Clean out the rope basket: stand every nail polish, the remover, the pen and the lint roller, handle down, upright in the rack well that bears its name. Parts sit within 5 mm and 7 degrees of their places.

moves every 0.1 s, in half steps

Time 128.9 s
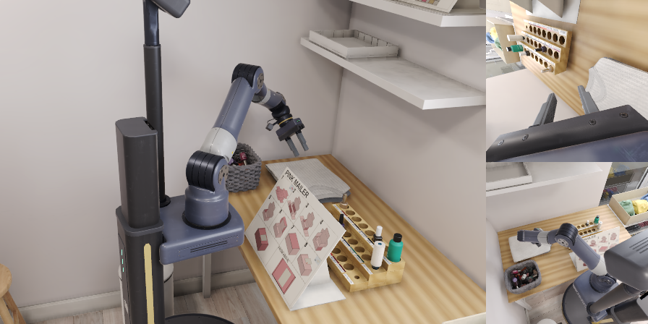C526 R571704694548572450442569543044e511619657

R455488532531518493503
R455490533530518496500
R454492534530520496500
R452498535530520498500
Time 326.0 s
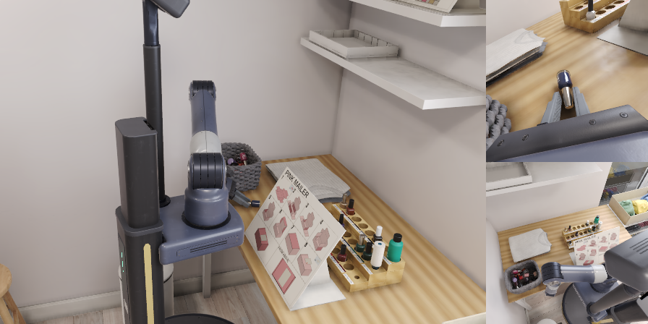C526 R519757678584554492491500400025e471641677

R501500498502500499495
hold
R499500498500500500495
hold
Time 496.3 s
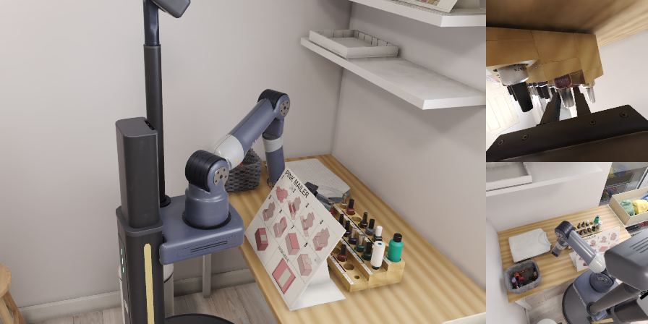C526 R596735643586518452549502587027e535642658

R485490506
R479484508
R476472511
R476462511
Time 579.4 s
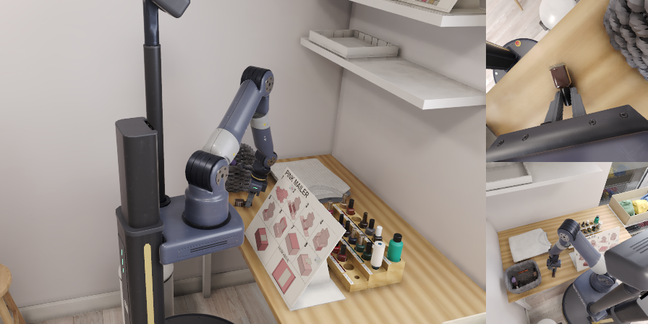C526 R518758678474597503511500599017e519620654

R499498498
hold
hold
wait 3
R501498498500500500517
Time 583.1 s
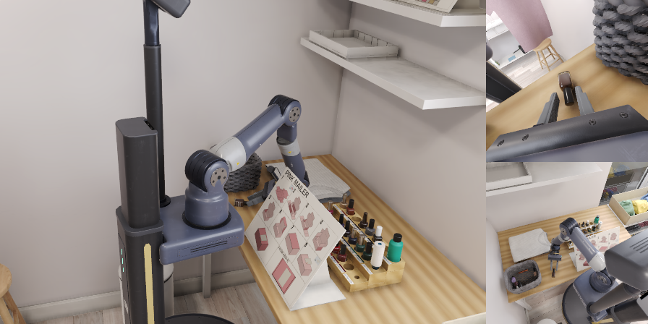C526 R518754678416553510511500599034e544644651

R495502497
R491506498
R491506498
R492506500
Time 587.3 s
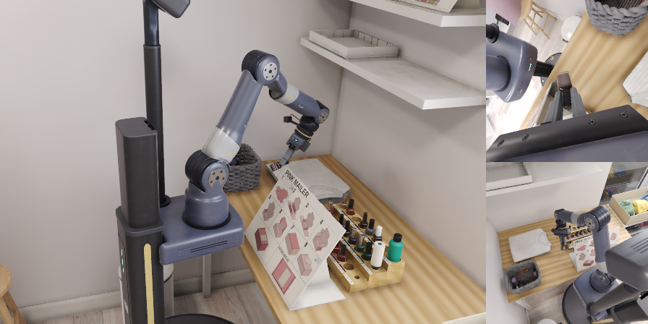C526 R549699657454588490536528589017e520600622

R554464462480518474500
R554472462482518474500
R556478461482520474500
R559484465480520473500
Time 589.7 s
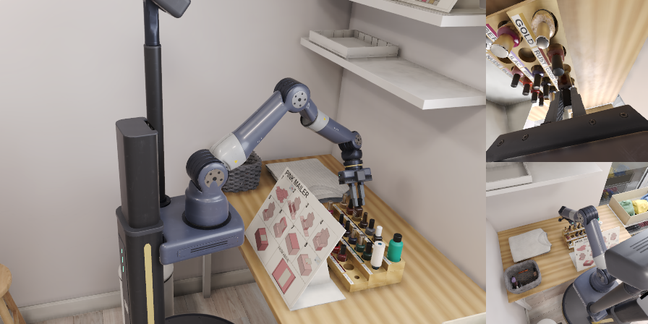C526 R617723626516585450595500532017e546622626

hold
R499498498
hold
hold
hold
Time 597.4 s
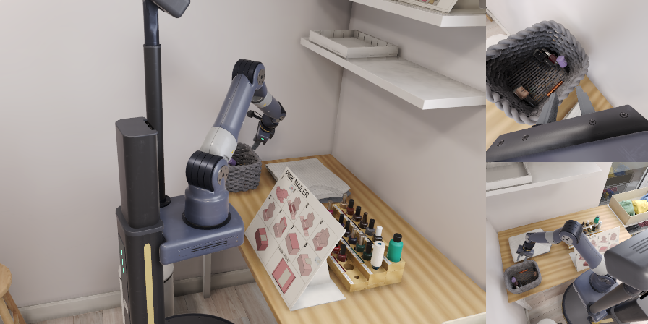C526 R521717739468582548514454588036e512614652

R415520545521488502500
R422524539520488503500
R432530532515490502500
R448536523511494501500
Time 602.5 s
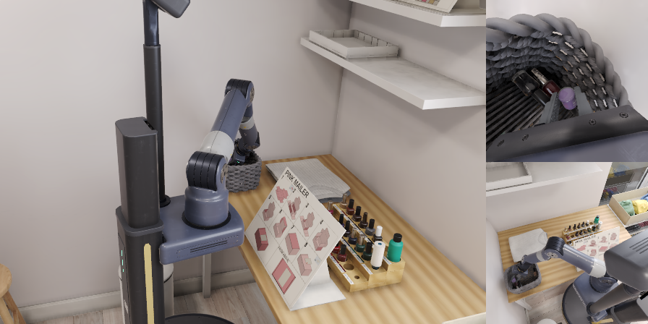C526 R497747756462573557507441581031e505637672

hold
hold
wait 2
R499498496
R498496494
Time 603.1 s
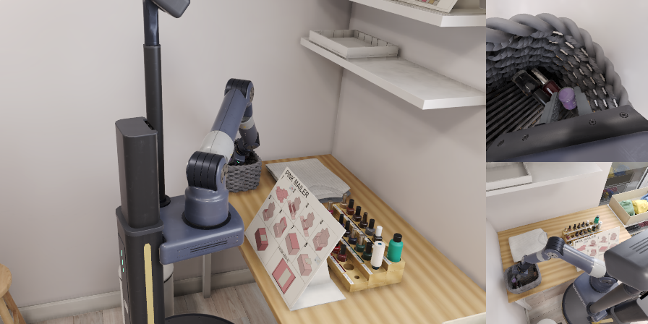C526 R497747755463573557506441581030e504637672

R498492492
R498488492
R497482490
R499478488
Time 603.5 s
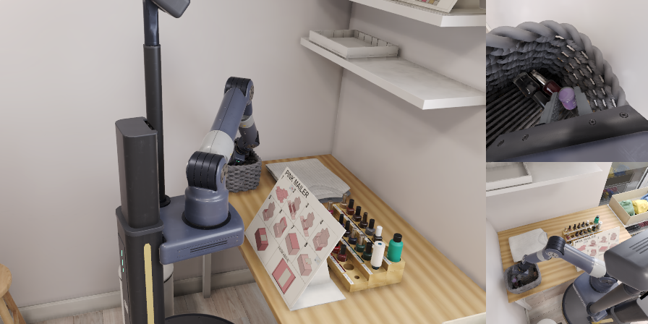C526 R497745754463574556506441581030e504634671

R499472484
R501466481
R501458481
R501450481
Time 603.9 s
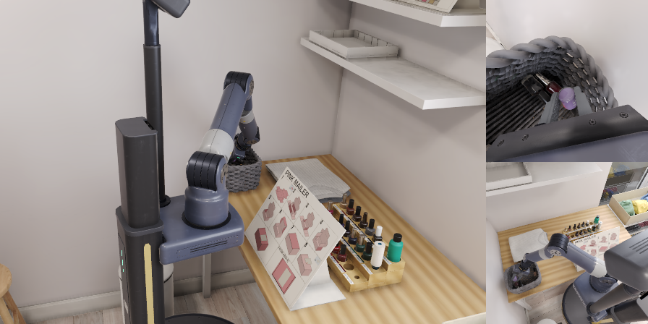C526 R497738750463574557506441581030e504628667

R501442481
R500434479
R501428481
R500428479
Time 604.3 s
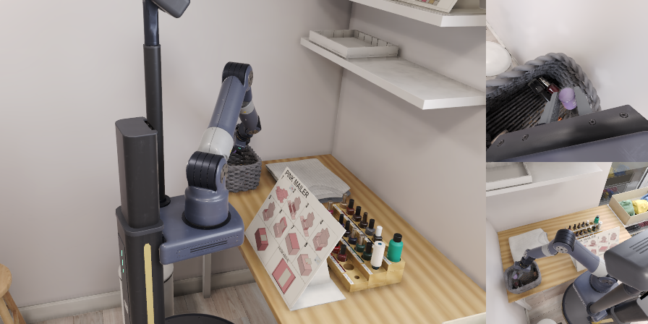C526 R497724747463574557506441581030e502618660

R494436471496500501500
R488448460491500498500
R483464447484498496500
R478476436480498495500
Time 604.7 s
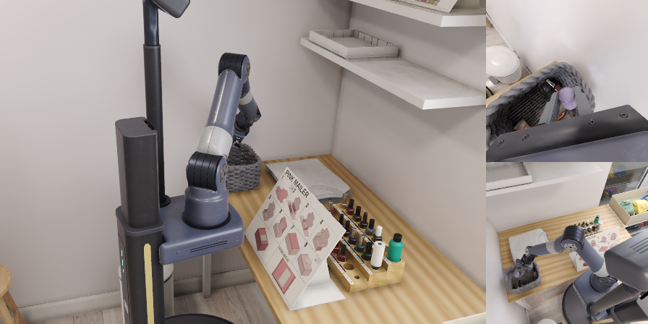C526 R495713738463577552505446584030e499608650

R477486426476500494500
R479492421473502493500
R485496419474504489500
R489498418475504486500
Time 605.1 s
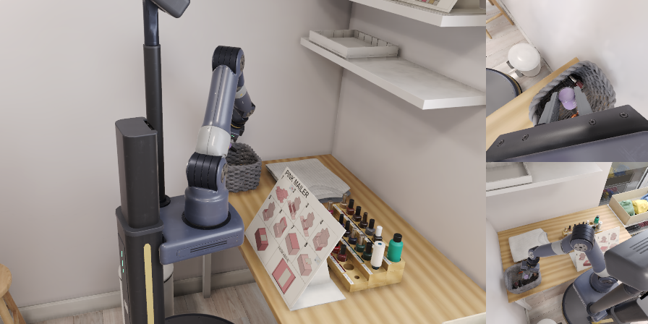C526 R491711724468586538504461592030e493600641

R496502420475506484500
R503506422477508484500
R508512427478508481500
R511518430477508479500
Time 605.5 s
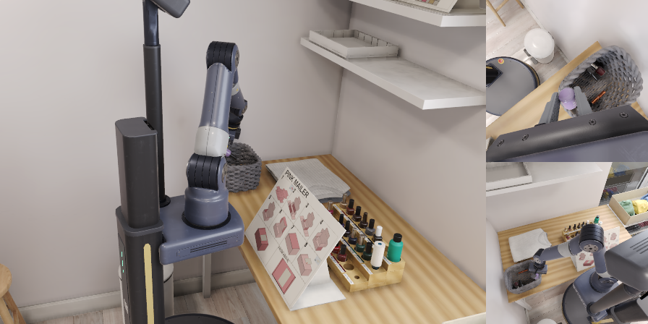C526 R491712705482596522506479598030e489596634

R517524437479510477500
R523526442481510476500
R526530447483508478500
R527536455485508477500
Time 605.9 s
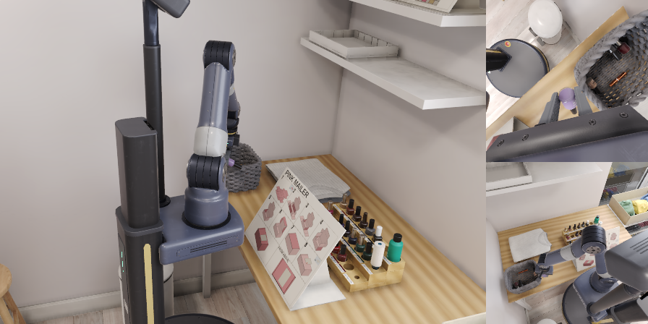C526 R495718692500600508510492599030e487595634

R527540463487508475500
R526544466489506476500
R522546469491504477500
R521548473491502477500
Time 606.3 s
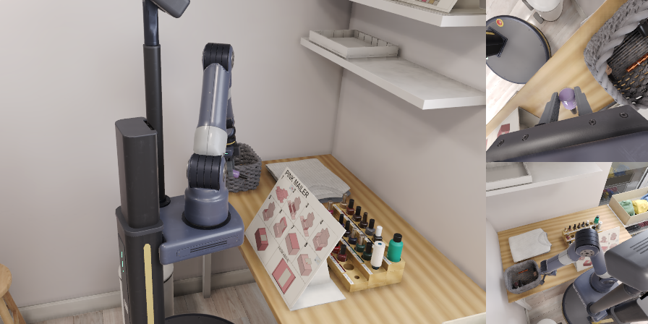C526 R501728685518598499514498599030e486599641

R518550476494500479500
R517550479496500480500
R513548480498498484500
R510546483498496486500
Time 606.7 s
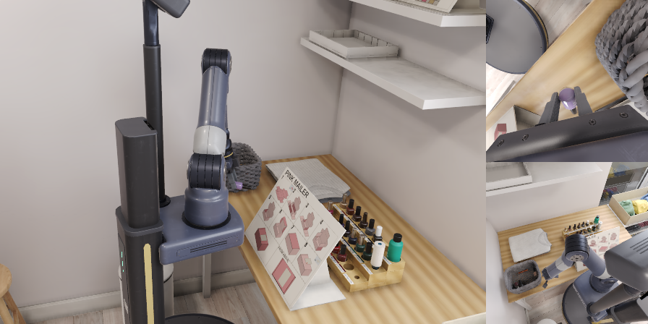C526 R505740681532595496513500599030e484606651

R506544486499498490500
R502544491500498494500
R501538496
R501532498
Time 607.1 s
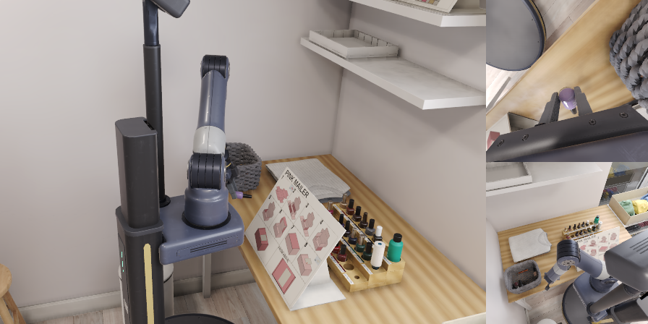C526 R505749679537593496512500599030e483613659

R502520499
R500512500
hold
hold
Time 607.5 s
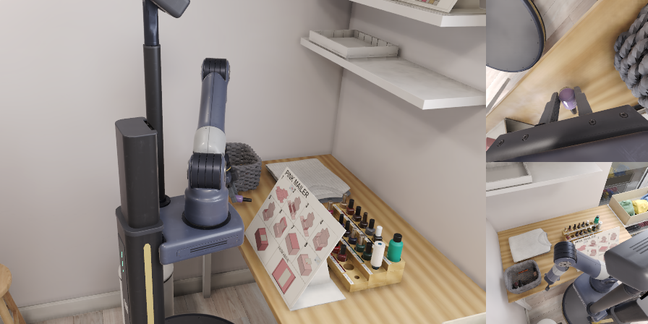C526 R505753679537593496512500599030e483616661

hold
hold
R501500498
R501502498
R499504498
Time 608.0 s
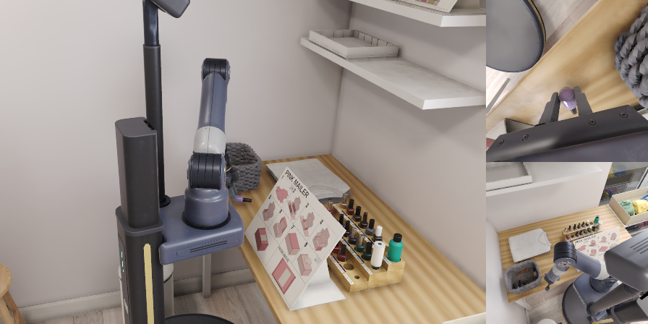C526 R506753679537593496512500599030e483616662

R500506500
R502508499
R501508498
R499508498
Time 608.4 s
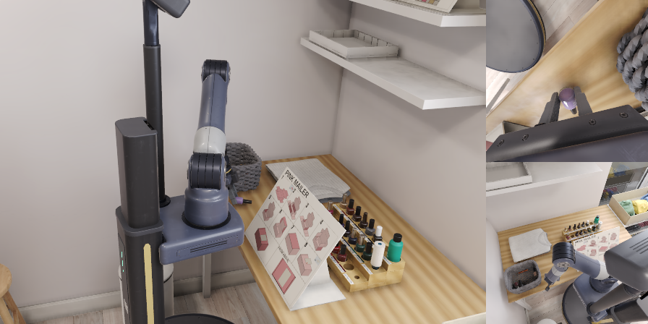C526 R506755679537593496512500599030e483618663

R499510498
R501510498
R501508498
R502506499
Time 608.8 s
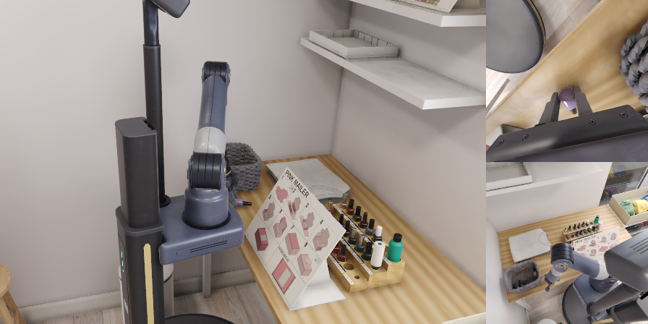C526 R506757679537593496512500599030e483620665

R499498498
hold
hold
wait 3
R502500499500500500514
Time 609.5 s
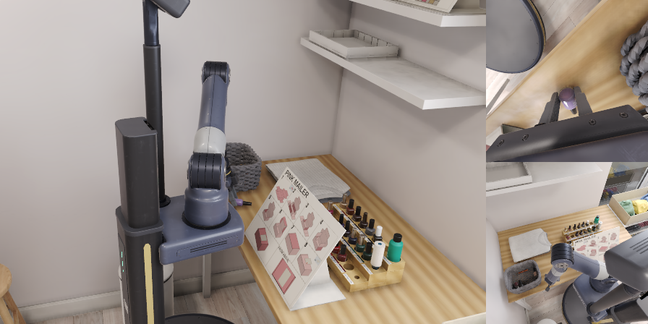C526 R506757679537593496512500599030e483620665

R502500499500500500512
hold
hold
hold
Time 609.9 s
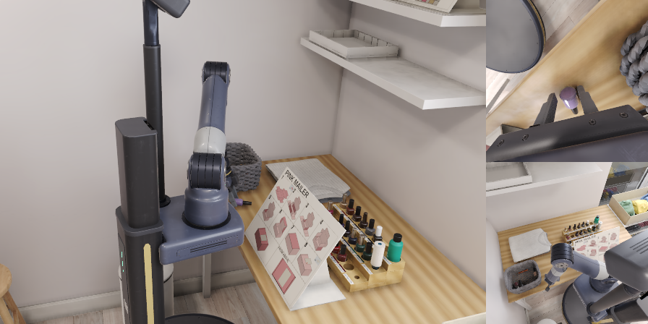C526 R506757679537593496512500599042e484620665

R499494498
R499490498
R498482499
R498474499
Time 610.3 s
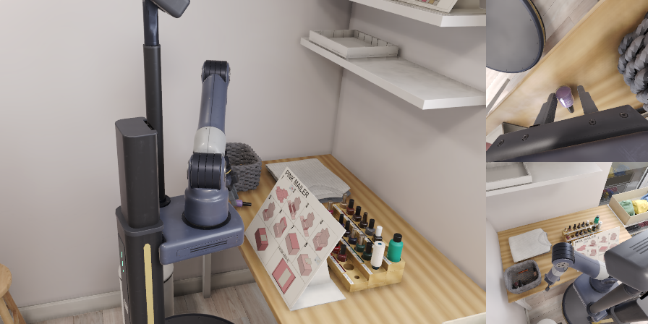C526 R506755679537593496512500599042e483618663

R498468499
R498466499501500502500
R501472498500500508500
R505480496501500512503
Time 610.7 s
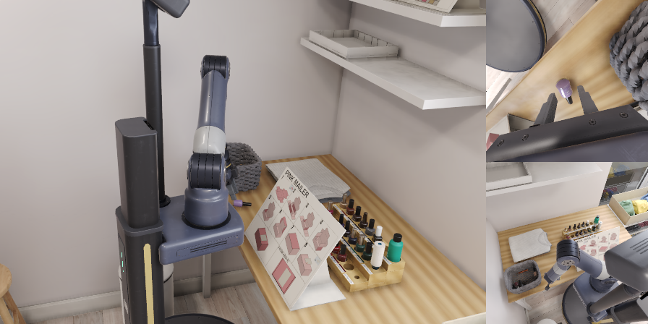C526 R505748679534594496512500599042e484612658

R508490498502500516500
R508496498503500518500
R508498498503500518496
R508498498502500516495
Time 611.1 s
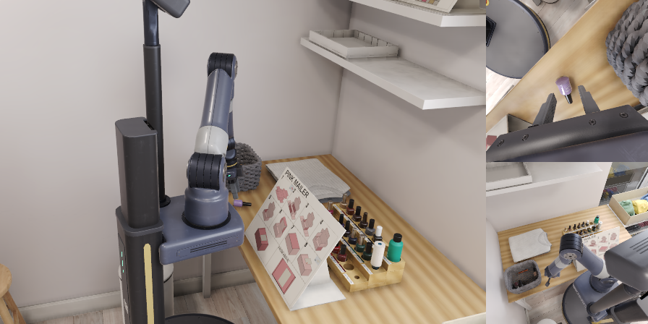C526 R506747679524597498512500599045e490609654

R506498498502500514500
R506498498502500514500
R506498498502500514500
R505498496502500514500
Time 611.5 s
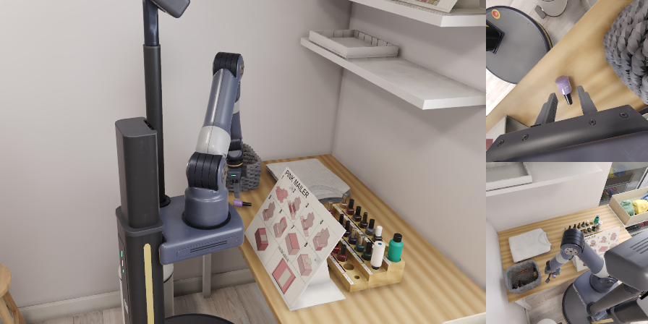C526 R508747679512599499512500599040e495609652

R505498496502500514500
R508498498502500514503
R508498498501500516500
R506498498501500516496
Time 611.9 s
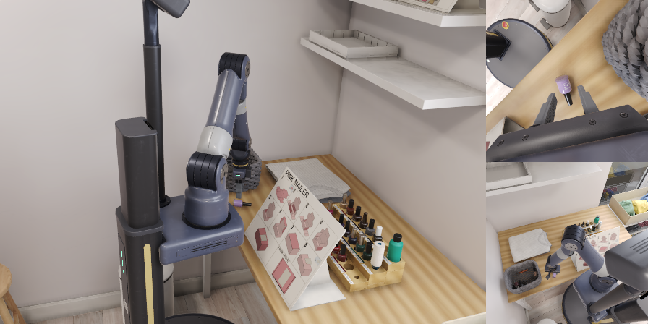C526 R509747679500600500512500599043e500608651

R507498496501500516500
R510500491499500519500
R511502488498500523500
R512502490499500525500
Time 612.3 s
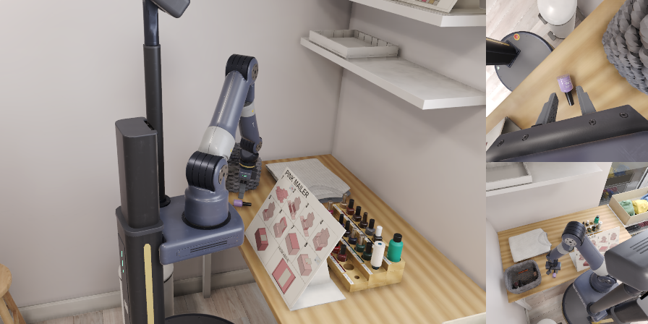C526 R511747678486599499512502599038e507610650

R510500493499502527500
R509500495500502529500
R510502497502500530503
R511502501505500532500
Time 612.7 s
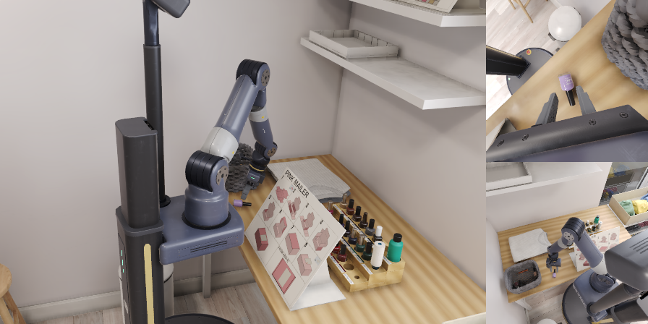C526 R513747677465594500512505599039e517614649

R513498502507500533497
R513496502510500535500
R515498502510502535500
R516500499510502535500
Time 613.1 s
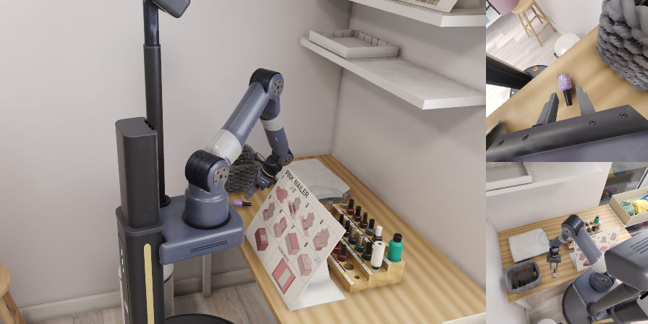C526 R516747678444583505511502599036e529622649

R516502498508500535500
R515502496506500536500
R513502496505500532500
R512502497504500528500
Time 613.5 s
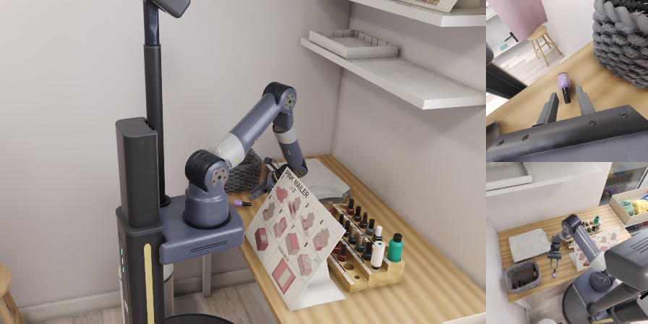C526 R520748678423563510512499599036e540633648

R510500497502500522500
R505500496502500514500
R501498498500500506500
R499498498
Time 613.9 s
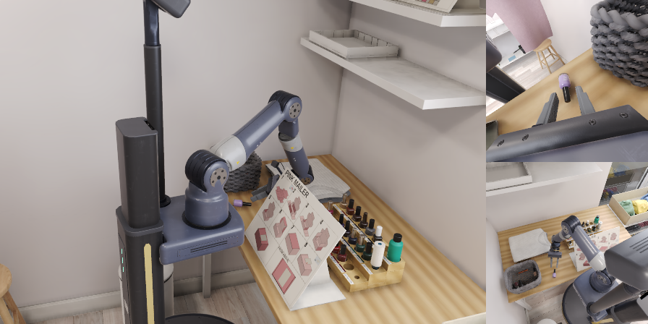C526 R522748677416554510512500599036e544640648

hold
hold
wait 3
R498502499
R495504497502500499503
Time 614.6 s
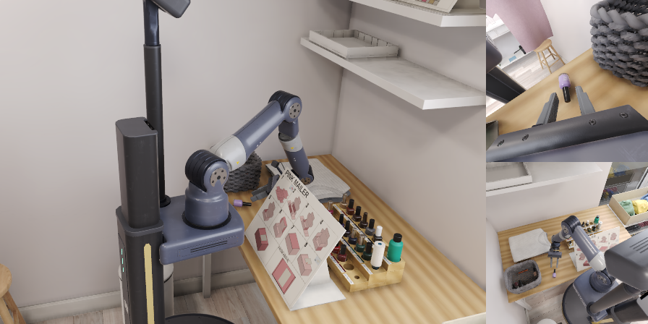C526 R522748677416553510512500599036e544640648

R493506498
R493508496500500500496
R493508496500500500494
R493508498
